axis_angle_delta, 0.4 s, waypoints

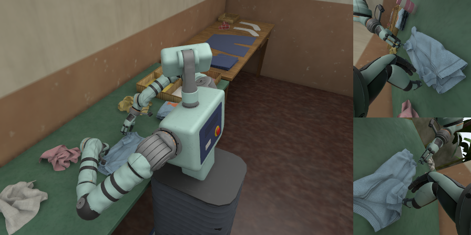R 455 -90 76, 22 0 -97, 11 99 2, 27, tips 13 19 105, 18 59 105, 4 59 105. L 455 122 71, 35 1 -94, -5 100 -1, 26, tips 13 -20 104, 18 -58 105, 3 -58 105. Base. Camera -301 764 1016, 37 -71 -60, -88 -48 2

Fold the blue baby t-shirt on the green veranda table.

right position: 4.3 0.3 0.9; rotation: 0.04 0.99 -0.16 12.9; gripper: 2.8; thumb: 0.0 -0.1 0.0; index: 0.0 0.0 0.0; middle: 0.0 0.0 0.0
left position: 3.8 0.2 1.0; rotation: -0.01 1.00 0.01 20.1; gripper: 2.5; thumb: 0.0 0.1 0.0; index: 0.0 -0.1 -0.1; middle: 0.0 -0.1 -0.1
base: 0.0 0.0 0.0
